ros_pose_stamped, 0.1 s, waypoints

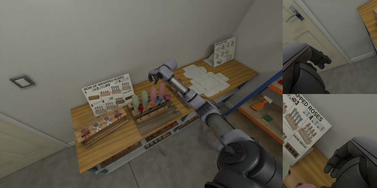R 535 -555 343, -3 0 -100, 99 -14 -3, 23, tips 15 28 124, 22 66 125, 5 66 125, -11 40 66, -27 38 59. L 476 359 253, 0 0 -100, -100 0 0, 96, tips 15 12 123, 26 -105 124, 5 -106 125, -16 -106 122, -40 -102 103. Base. Head -48 52. Camera 210 -56 944, 41 -46 -79, -74 -67 0
right_pose: {position: {x: 0.5352, y: -0.5547, z: 0.3426}, orientation: {x: -0.754, y: -0.656, z: 0.013, w: 0.010}}
right_gripper: {position: 0.0233}
right_thumb: {thumb_x: 0.0150, thumb_y: 0.0276, thumb_z: 0.1241}
right_index: {index_x: 0.0222, index_y: 0.0659, index_z: 0.1252}
right_middle: {middle_x: 0.0050, middle_y: 0.0659, middle_z: 0.1251}
right_ring: {ring_x: -0.0113, ring_y: 0.0403, ring_z: 0.0658}
right_little: {little_x: -0.0271, little_y: 0.0376, little_z: 0.0595}
left_pose: {position: {x: 0.4758, y: 0.3588, z: 0.2532}, orientation: {x: 0.707, y: -0.707, z: 0.001, w: 0.001}}
left_gripper: {position: 0.0960}
left_thumb: {thumb_x: 0.0150, thumb_y: 0.0120, thumb_z: 0.1231}
left_index: {index_x: 0.0259, index_y: -0.1054, index_z: 0.1244}
left_middle: {middle_x: 0.0050, middle_y: -0.1062, middle_z: 0.1253}
left_ring: {ring_x: -0.0161, ring_y: -0.1063, ring_z: 0.1217}
left_little: {little_x: -0.0397, little_y: -0.1020, little_z: 0.1032}
base: {forward: 0.0000, left: 0.0000, turn_left: 0.000}
head: {pan: -0.839, tilt: 0.908}

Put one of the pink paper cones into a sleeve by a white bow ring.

right_pose: {position: {x: 0.5188, y: -0.5963, z: 0.3426}, orientation: {x: -0.737, y: -0.676, z: 0.019, w: 0.010}}
right_gripper: {position: 0.0230}
right_thumb: {thumb_x: 0.0150, thumb_y: 0.0277, thumb_z: 0.1241}
right_index: {index_x: 0.0221, index_y: 0.0651, index_z: 0.1252}
right_middle: {middle_x: 0.0050, middle_y: 0.0653, middle_z: 0.1251}
right_ring: {ring_x: -0.0114, ring_y: 0.0404, ring_z: 0.0659}
left_pose: {position: {x: 0.4757, y: 0.3588, z: 0.2535}, orientation: {x: 0.707, y: -0.707, z: 0.000, w: 0.000}}
base: {forward: 0.0002, left: 0.0004, turn_left: 0.000}
